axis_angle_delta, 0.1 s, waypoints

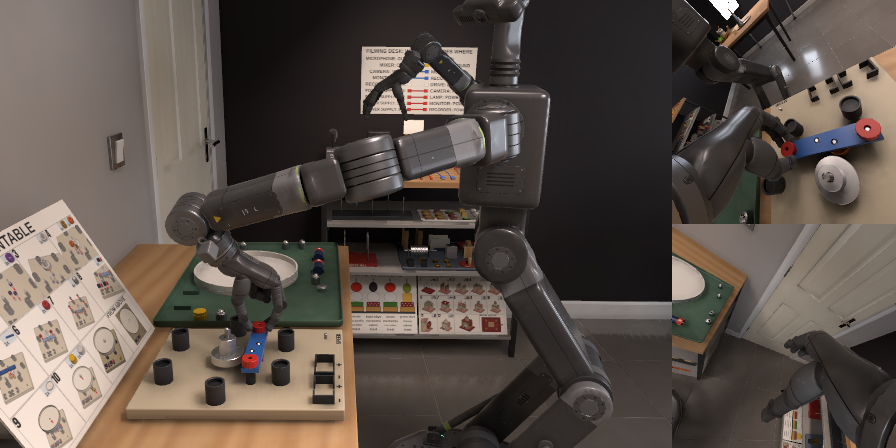R 306 -329 353, 0 0 -100, 100 0 0, 96, tips 15 -12 123, 21 106 124, 4 106 125, -13 107 122, -28 104 102. L 389 504 69, 0 0 -100, 87 50 0, 19, tips 16 -29 124, 24 -63 125, 6 -62 125, -10 -43 56, -22 -42 51. Base. Camera 40 1368 524, 23 -93 -28, -97 -24 1

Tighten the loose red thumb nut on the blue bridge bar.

right position: 0.0 0.0 0.0; rotation: 0.08 0.99 -0.10 0.2
left position: 0.0 0.0 0.0; rotation: 0.05 -0.78 0.63 0.1; gripper: 1.8; thumb: 0.0 0.0 0.0; index: 0.0 -0.1 0.0; middle: 0.0 -0.1 0.0; ring: 0.0 0.0 0.0; little: 0.1 0.0 0.0
base: 0.0 0.0 0.0
